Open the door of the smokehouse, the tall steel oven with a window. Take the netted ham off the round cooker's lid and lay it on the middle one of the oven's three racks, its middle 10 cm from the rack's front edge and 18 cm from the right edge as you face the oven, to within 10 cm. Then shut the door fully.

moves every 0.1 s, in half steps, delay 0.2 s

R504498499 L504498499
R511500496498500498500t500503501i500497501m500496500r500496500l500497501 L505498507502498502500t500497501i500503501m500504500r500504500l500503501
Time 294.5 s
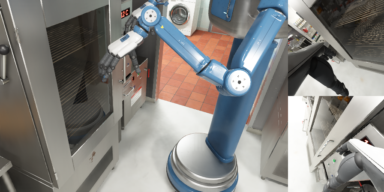C534 R499626618500600500407500464136t521485675i530648677m506649678r482650673l460647646e556579738 L480624482500600500593500537136t521515675i530352677m506351678r482350673l460353646e601618462

R523506491496500491500t500504501i500495501m500495500r500495500l500497502 L506500520503494505500t500493501i500507501m500507500r500507500l500505503
R535518489493502484500t500504501m500495500r500495500 L509502533503488507500t500490501i500510501m500510500r500510500l500507504
R546532494494506478500t500505501i500497501m500498500l500499501 L511506545502484509500t500489500i500510500m500511500r500511500
R552550507497512477500t500512503i500494501m500496500 L510506559506482511500t500490500i500510500m500511500r500511500l501506503
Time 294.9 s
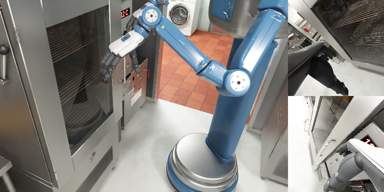C534 R502627617505600498407504464135t521488676i530644678m506645678r482645673l460645647e556580738 L480624486498600501592501540132t521510677i530358678m506356678r482355673l460356648e601620464

R550568525500520480500t500501500i500499500m500499500 L511510570505480513500t500490500i500510500m500511500r500511500l501506503
R546578543504526482500t500497499i500501499 L512510576505478515500t500490500i500510500m500511500r500510500l501508503
R541582554508530483500 L513512581506476518500t500489500i500510500m500511500r500511500l500509503
R536580559509534488500 L513514583508476520500t500489500i500511500m500511500r500511500l500507503e513536562
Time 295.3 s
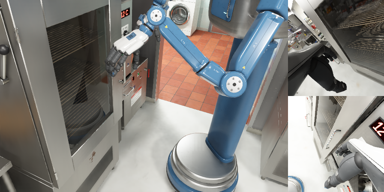C534 R513640620520598495405518475125t521495678i530640679m506642678r482644673l460643648e560581740 L481626499488599504585508553105t522497677i530371678m506370678r482370673l461365652e603626473

R532580562508536492500 L513514581508478520500t500489500i500511500m500511500r500511500l500507502e510522537
R526576567509536498500 L514514577508478520500t500490500i500511500m500511500r500511500l500509501e510516529
R521570572510536502500 L514516575510480521500t500490500i500511500m500511500r500511500l500510500e517524545
R514564577511536505500 L517520573511482523500t500490500i500511500m500511500r500511500l500510500e526532559
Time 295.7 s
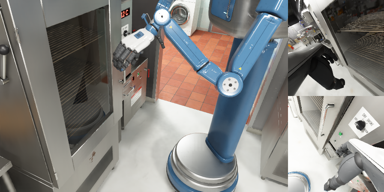C534 R520660635527596493404528504132t521490676i530643678m506643678r482644673l460643648e570578745 L483629519470595506570518569075t522482677i530386678m506386678r482385673l461377656e607635486

R507560579510536508500 L517520571511482523500t500491500i500511500m500511500r500511500l500510500e532532562
R501554582510536512500 L517520571511484523500t500491500i500506500m500505500r500505500l500510500e534530561
R494546585511534515500 L516520569513486525500t500502500i500501500m500501500r500504500l500510500e536528559
R485540587511532517500 L517522565513486525500t500491498i500507498m500503499e541526554
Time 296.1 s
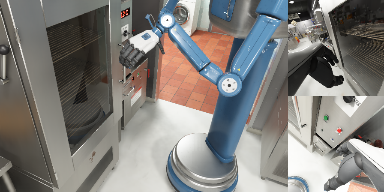C534 R522672650522597491407523528132t521490676i530643678m506643678r482644673l460643648e576575748 L484632533455589508557522579052t521472677i530398678m506398678r482398673l461389655e612640495

R477534587510532519500 L517522563515488526500t499500500i500502500m500502500l500500499e542522550
R467526587510532521500 L516522559514490528500t500496500l500501500e546520545
R458520589509532523500 L517524555516490528500t500495500i500502500m500501500e546518541
R454516590509532523500 L518524551517492526500t502482497i500509498m500505499e546516535
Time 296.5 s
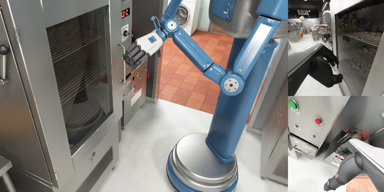C534 R517682669508599493415510552132t521490676i530643678m506643678r482644673l460643648e582572751 L486636548438578511545523586044t521467676i530402678m506401678r482400673l461396655e621646507

R450510589507530522500 L518524549517494526500t500501500i500499500m499500500e545514528
R446504587507530522500 L517524545519496527500t500505501m500499501
R444498586507530522500e519522496 L517524543519498527500t499510502m500497501
R442496586507530524500e518526494 L516526538521500527500
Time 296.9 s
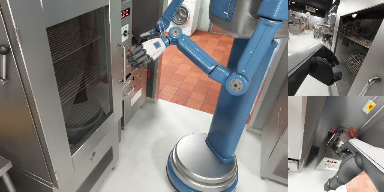C534 R505685689492600497428496570132t521490676i530643678m506643678r482644673l460643648e587572752 L488640559423562516535521591035t522460675i530405677m505403677r482400673l461397655e631649515

R440492585507528524500e514528491 L517524536521502525500
R440490585507528522500e512530490 L517524534521506525500
R440486585506528522500e508530490 L516526532522506523500
R440486585505528524500e507534487 L514524528522508523500
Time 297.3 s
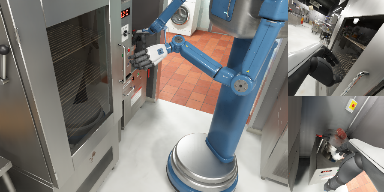C534 R492685708476597504446484583132t521490676i530643678m506643678r482644673l460643648e591576752 L491645569413543524532513594044t521466677i530401678m506401678r482400673l461397655e640651517

R442486586505526524500e505536485 L514522528522510521500
R442486586503526523500e502540482 L498524530521510517500
R442484586503528523500e496540481 L472524535517508514500
R442484586503528523500e490542479 L454520535510506508500
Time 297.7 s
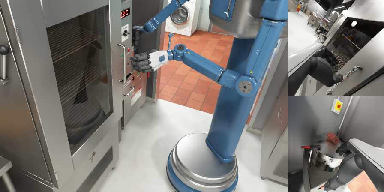C534 R476683730462592512470475592132t521490676i530643678m506643678r482644673l460643648e593583749 L492650577409522536537503593044t521466677i530401678m506401678r482400673l461397655e646651516

R440482587503526523500e487542477 L448514530505504503500
R440482587501526523500e481542473 L450508524
R443480584501526523500e475542472 L456504521
R445480582501524523500e468544468 L464502515
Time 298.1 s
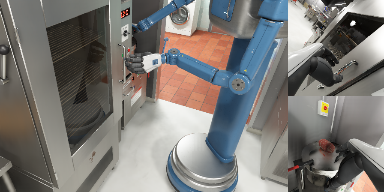C534 R464680747452586520489472595132t521490676i530643678m506643678r482644673l460643648e591589746 L482654584409515540540500592044t521466677i530401678m506401678r482400673l461397655e638651520

R445480582501524523500e464544466 L471500512
R443478582501524523500e455540464 L475500511
R446478578501524523500e447538462 L480500508e462492504
R450480571500522520500e445532461 L489500504e468492495
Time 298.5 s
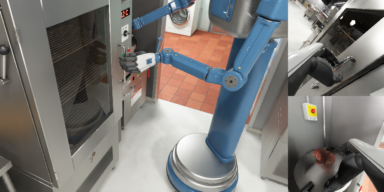C534 R451677766444578529511473596132t521490676i530643678m506643678r482644673l460643648e586596740 L474655588410515540540500592044t521466677i530401678m506401678r482400673l461397655e630649524

R454480562500520518500e443528461
R461480555501518515500
R469480549501516513500
R475482540501514513500
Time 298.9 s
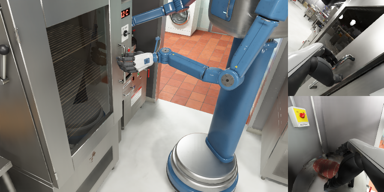C534 R439674784439570538530477592132t521490676i530643678m506643678r482644673l460643648e574603732 L471655589410516540540500592044t521466677i530401678m506401678r482400673l461397655e625648524

R481486533500510510500
R488490520501506506500
hold
R499494496500502502500
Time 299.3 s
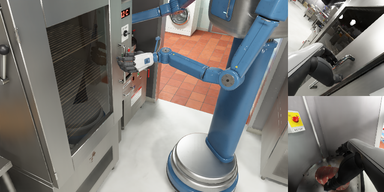C534 R434672792437566542538479590132t521490676i530643678m506643678r482644673l460643648e567605728 L471655589410516540540500592044t521466677i530401678m506401678r482400673l461397655e626648524

hold
hold
hold
hold
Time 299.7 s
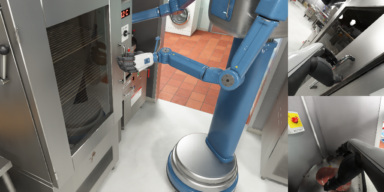C534 R434671792437565542539479590132t521490676i530643678m506643678r482644673l460643648e567605728 L471655589410516540540500592044t521466677i530401678m506401678r482400673l461397655e626648524

R504492499 L504496499
R507490497 L504494499
hold
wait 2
Lt500499500m500501500
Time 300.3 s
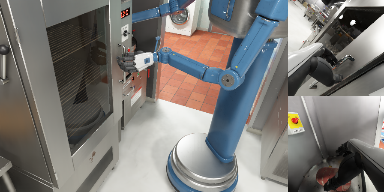C534 R434671792437565542539479590132t521490676i530643678m506643678r482644673l460643648e567605728 L471655589410516540540500592044t521466677i530401678m506401678r482400673l461397655e626648524

Lt500495500i500504500m500505500r500504500l500503500
Lt500494500i500505500m500506500r500505500l500505500
Lt500495500i500505500m500506500r500505500
Lt500496500i500505500m500506500r500505500l500505500
Lt500496500i500505500m500506500r500505500l500505500
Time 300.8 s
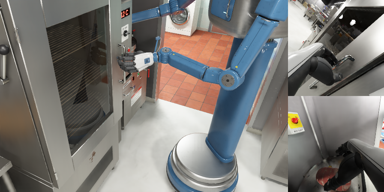C534 R434671792437565542539479590132t521490676i530643678m506643678r482644673l460643648e567605728 L471655589410516540540500592035t522461677i530405678m506406678r482404673l461401655e626648524

Lt500496500i500505500m500506500r500505500l500505500
Lt500496500i500505500m500506500r500505500l500506500
Lt500496500i500505500m500506500r500505500l500506500
Lt500496500i500505500m500506500r500505500l500506500
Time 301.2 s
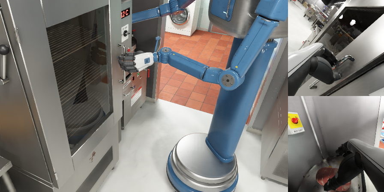C534 R434671792437565542539479590132t521490676i530643678m506643678r482644673l460643648e567605728 L471655589410516540540500592022t522456677i530412678m506414678r482411673l461408655e626648524

Lt500495500i500505500m500506500r500505500l500506500
Lt499495500i500505500m500506500r500505500l500506500
Lt499495500i500506500m500506500r500505500l500506500
Lt500495500i500506500m500505500r500505500l501506500
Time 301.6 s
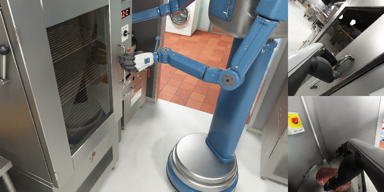C534 R434671792437565542539479590132t521490676i530643678m506643678r482644673l460643648e567605728 L471655589410516540540500592010t522451677i530418678m506421679r482417673l460416655e626648524

Lt500495500i500506500r500505500l501501500
L504498499t500495500i500505500r500505500l501500499
Lt500495500r500500499
R500504500 L509496498t500496499i500503499m500503499r500502499l500501499
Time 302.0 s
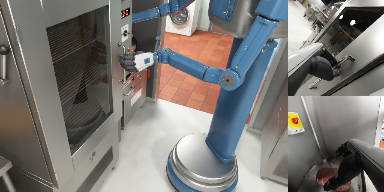C534 R434671791437565542539479590132t521490676i530643678m506643678r482644673l460643648e567605728 L471655588410516540540500592000t521445677i530425679m506426679r482422673l461418655e626648524

R497518503 L516496493500502500500t502484494i499510496m500506497r500503499
R491534504 L528498486500504500500t504470486i498518492m501509495r501505498
R487546505 L539498480500504500500t505463482i498522490m501510495r501507497
R485552503 L552498470502506500500t504465483r501508497l500501500
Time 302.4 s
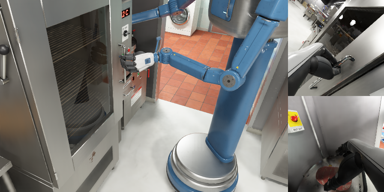C534 R432675793437565542539479590132t521490676i530643678m506643678r482644673l460643648e564607725 L473655588410516541542500591000t522441676i529426678m506430677r482422673l461419655e628649522

R485550503502500500500 L563496463502508502500i499522490r501507497
R487546501 L573496455502508502500t505465483i499521491r501506498e553502436
R489538502 L579498450502508500500e557498426
R494530501500500500500 L580498442502510500500l501502500e563494419
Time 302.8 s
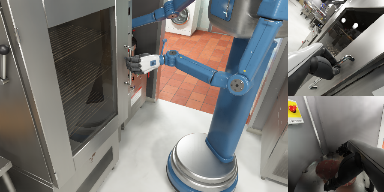C534 R428688795437565542538479590132t521490676i530643678m506643678r482644673l460643648e554610715 L485655581412516545546501589000t521439675i528426678m506431676r482423673l460419655e639650510

R496522501 L583498436502512500500i500522490e568486412
R500512500 L585498428502512500500e571478407
R501500496 L586496425502510502500r501506497e590476425
L584496422503510503500i493518492l500503499e615478460
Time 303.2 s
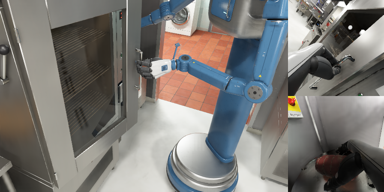C534 R426694795437565542538479590132t521490676i530643678m506643678r482644673l460643648e547611708 L503655568416517552553500585000t522439675i535428677m506432676r482423673l461419655e655647491

L581496419503508503500e628478485
L578498417502508502500l501503499e627474499
L572500413502506502500i496520491e623470510
L569500411504506501500l503503499e616470521
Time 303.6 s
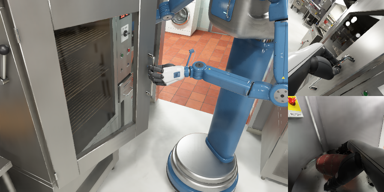C534 R426693795437565542538479590132t521490676i530643678m506643678r482644673l460643648e546611708 L521655551420517558559501581000t521438675i531427678m506432676r483424672l460419655e682641484

L567502408504506501500r500504498e611470534
L565500408504504501500e602470549
L564500405502504500500l502502499e592472559
L560500405502504500500e574476555
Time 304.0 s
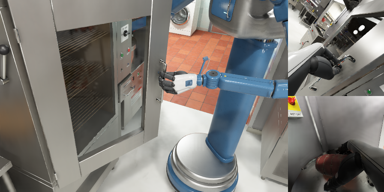C534 R426693795437565542538479590132t521490676i530643678m506643678r482644673l460643648e546610708 L535655532424516563564500577000t522438675i535428678m506432676r482425672l462418655e706633488

L556500402502504500500i493520491
L552500401503504503500l501502499
L549500398503504503500e532470483
L547498398502502500500i489520490e525466462
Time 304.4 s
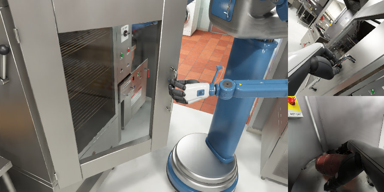C534 R426694795437565542538479590132t521490676i530643678m506643678r482644673l460643648e546610708 L546655514427517566567500574000t523437674i537429677m506432676r482425672l462418655e717628492

L543496395500502500500i489521490r501503499l501501500
L539496396502504502500
L536496393502504502500
L532500392502504500500i497522490l502503499e497482465
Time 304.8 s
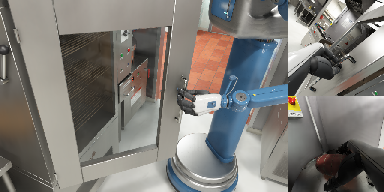C534 R426693795437565542538479590132t521490676i530643678m506643678r482644673l460643648e546610708 L556655489430516570571500571000t520436674i531426678m506433676r483425672l462415655e724618483

L526502389502502500500i499522490r500503499
L524502389502502500500l503503499
L520502388502502500500l502502499
L516502389500502498500e474488449
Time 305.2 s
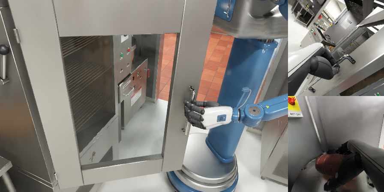C534 R426694795437565542538479590132t521490676i530643678m506643678r482644673l460643648e546610707 L561655469432516572573501568000t520435674i527424679m506432676r483425672l462415655e724615477

L510502388500502498500l501502499e469488446
L506502387500502498500m501508496e461490444
L504502386500502498500l500502499e457490444
L499502391500502498500e452492447
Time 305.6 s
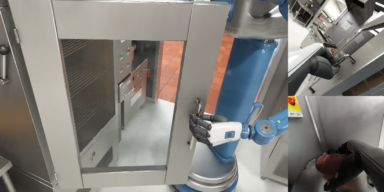C534 R426694795437565542538479590132t521490676i530643678m506643678r482644673l460643648e546610708 L563655443435515575576501565000t520434673i529424679m506431676r482425672l462414655e717612464

L496502397
L496502405500500498500
L494502413i499524490
L494502423
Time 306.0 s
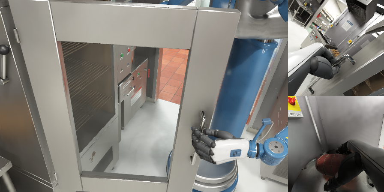C534 R426694795437565542538479590132t521490676i530643678m506643678r482644673l460643648e546610708 L562655421438514577578501563000t520434673i529424679m506431677r482425672l462413654e706611453

L493502429499498496500l500502500
L493502437499500496500e453496471
L494502441e456500476
L495502450r500502499l500503499
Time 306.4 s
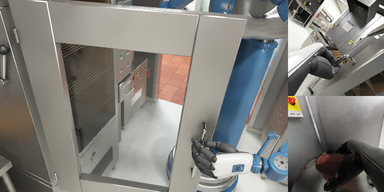C534 R426694795437565542539479590132t521490676i530643678m506643678r482644673l460643648e546610708 L559655407439515578579500561000t520434673i528423679m506431677r482425672l462413655e696610446

L495502456
L501504469
hold
L508502493
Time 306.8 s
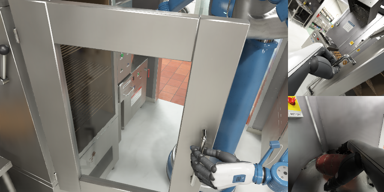C534 R426694795437565542538479590132t521490676i530643678m506643678r482644673l460643648e546610708 L557655399439515578579500561000t520434673i528423679m506431677r482425672l462413655e689610442

L507502495500498498500l499503500
hold
hold
Ll500504499
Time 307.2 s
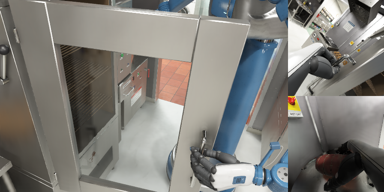C534 R426694795437565542538479590132t521490676i530643678m506643678r482644673l460643648e546610708 L557655398440515578579500561000t520434673i528423679m506431677r482425672l461413655e689610442

Ll500505499
R505494497
Lr501502500
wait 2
Rt500503500i500497500m500498500r500498500l500499501
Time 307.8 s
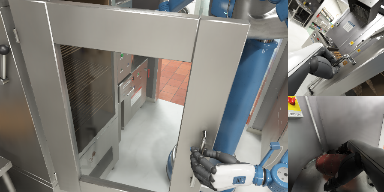C534 R426694795437565542538479590132t521490676i530643678m506643678r482644673l460643648e546611708 L557655398439515578579501561000t520434673i528423679m506431677r482425673l461414655e689610442

Rt500506500i500495500m500495500r500495500l500496502 Lr500503499
Rt500506500i500495500l500497501
Rt500505500i500495500m500495500r500495500l500499500
Rt500506500i500495500m500495500r500495500
Rt500506500i500495500m500495500r500495500l500501500
Rt500505500i500495500m500495500r500495500l500498502 Ll499505499
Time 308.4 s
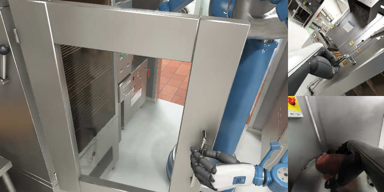C534 R426694795437565542538479590119t521496677i530637678m506638678r482639673l460640649e546610708 L557655398439515578579501561000t520434673i528424679m506431677r482425673l461414655e689610442

Rt500505500i500495500m500495500r500495500l500498501 L507504495
Rt500505500i500495500m500495500r500495500l500501500
Rt500505500i500495500m500495500r500495500l500501500 Ll500505499
Rt500505500i500495500m500495500r500495500
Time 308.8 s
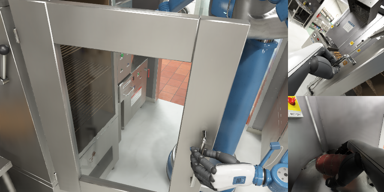C534 R426694795437565542538479590104t521504677i530629678m506630678r482631673l460639650e546610708 L557655398439515578579501561000t520434673i528424679m506431677r482425673l460414655e689610442

Rt500505500i500495500m500495500r500495500l501496502
Rt500505500i500495500m500495500r500495500l500498501
Rt500504500i500495500m500495500r500495500l500498501
Rt500504500i500495500m500495500r500495500l500496502
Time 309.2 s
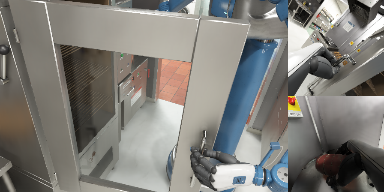C534 R426694795437565542538479590092t522510677i530623678m506624678r482625673l461638650e546610708 L557655398439515578579501561000t520434673i528424679m506431677r482425673l461414655e689610442

Rt500499500i500495500m500495500r500495500
Ri500499500m500495500r500495500l500496502
Rm500495500r500495500l500497501
R505492497i500501500m500495500r500495500l500496501
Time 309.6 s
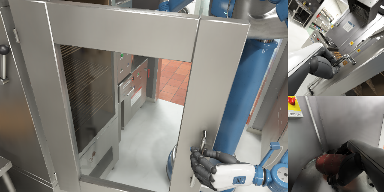C534 R426694795437565542538479590085t521512677i530618678m506618678r483619673l461634652e546610708 L557655398439515578579501561000t520434673i528424679m506431677r482425673l461414655e689610442

R505482497t500509500i500495500m500498500r500496500l500495502
R505468497t501526498i500487499m500494499l500495501
R507448497t502541495i500480498m500490498l499494500e527490535
R511432496t505543493i500481498m500487497r500495499l500491500e539484547
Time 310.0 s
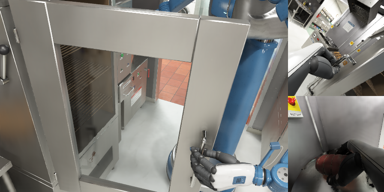C534 R426692795437566542539479590084t521512677i530617678m506617679r483613673l461626655e549611710 L557655398439515578579501561000t520434673i528424679m506431677r482425673l461414655e689610442

R522418493t507544493i500479498m501484497l500492499e553482557
R534414485i500478497l500494499e561480558
R541424482t506543492e558478554 Lr500502499
R541438482m500485497r500494500e547480545
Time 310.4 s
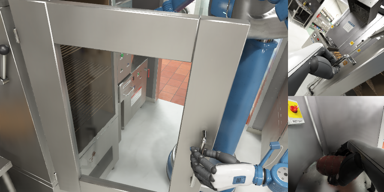C534 R428682794438566543539479590081t519514677i530615678m505617678r482613672l461616655e557608719 L557655398439515578579501561000t520434673i528424679m506431677r482426673l461414655e689610442

R536452485e539482535
R529460488e527486526
R516470493e512490513
Re500496502 Ll499505499
